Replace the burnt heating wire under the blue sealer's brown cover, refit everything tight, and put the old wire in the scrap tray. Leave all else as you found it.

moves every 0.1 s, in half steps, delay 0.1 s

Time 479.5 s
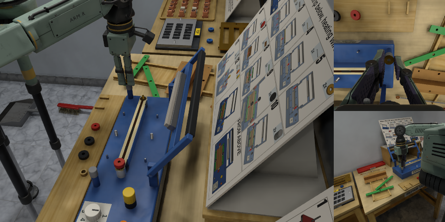C540 R467634445500600500515500599017e399586385

R500504500
R500504500
R500504500
R498504500
R500500500
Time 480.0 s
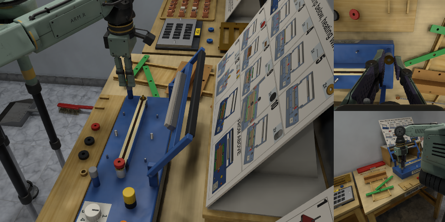C540 R467635445500600500515500599017e399585386

hold
hold
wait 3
R498500500500500500514
R498500500500500500509
hold
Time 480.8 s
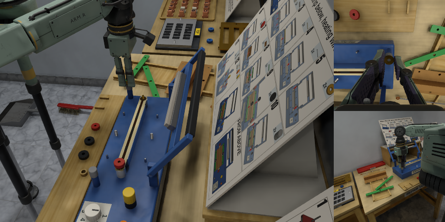C540 R467635445500600500515500599019e399585385

hold
hold
hold
R500494502
R500488502
R500484500
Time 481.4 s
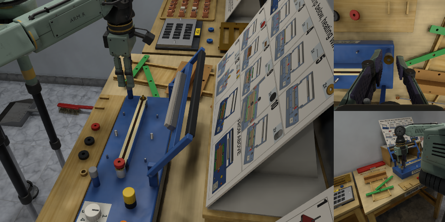C540 R467634445500600500515500599027e399585386

R500482498500504500500
R501484494500512500500
R500486490500520500500
R499490485500524500500e485484503
R500494482500524500500
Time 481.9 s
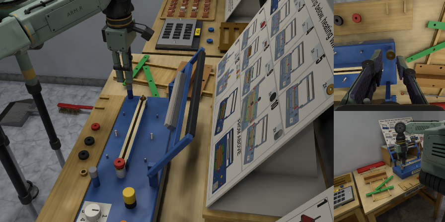C540 R467630443500600500526500597027e398583386

R500498480500526500500
R501500478500528500500
R501500476500528500500e481488504
R503500476500530500500
R502500474500530500500
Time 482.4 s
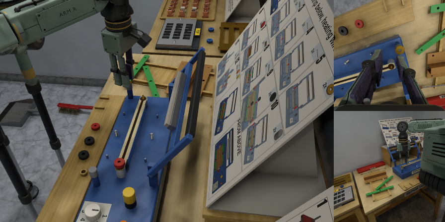C540 R467629437500600500549500587027e393580386

R500500471500532500500
R501500469500532500500e481488504
R501500469500532500500
R500500471500534500500
R503500470500536500507
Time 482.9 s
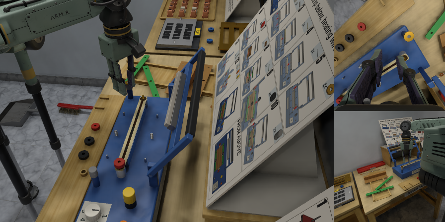C540 R467629429500600500574500568027e388578387

R502498472498534500500e484484507
R500498471498536500500
R497498469500536500500e489514495
R499500469500536500500e492526490
R501502467500536500500
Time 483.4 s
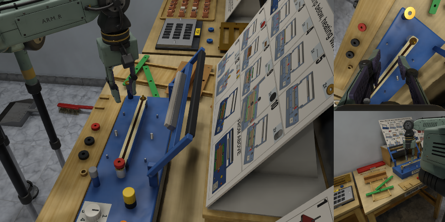C540 R467629421500600500592500539034e384577387

R499502467500538502500
R499500467500538502500
R501500469500538500500e486486507
R501500469498536500500
R501498469498538500500
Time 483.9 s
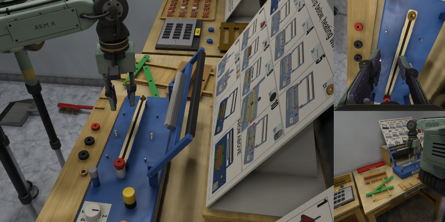C540 R467629412500600500600500503034e381577388

R503500470500538500500
R503502468500538500500e500520492
R503502468500538500500
R503502468500538500500
R501500467498538500500
